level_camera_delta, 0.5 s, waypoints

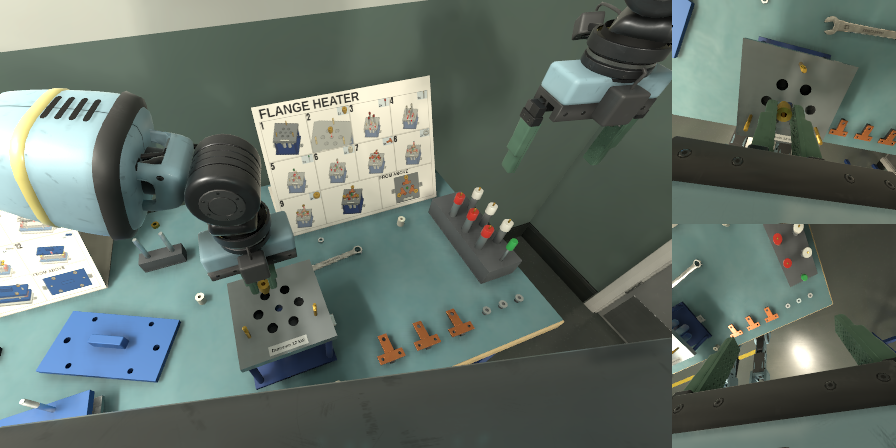R 294 271 341, 1 100 0, 99 -1 13, 110. L -111 426 238, 0 100 0, 94 0 34, 17. Base. Head -7 50. Camera 613, 0 77 64, 100 0 0

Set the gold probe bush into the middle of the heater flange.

R500500500 L515517487500500499483 B500500500
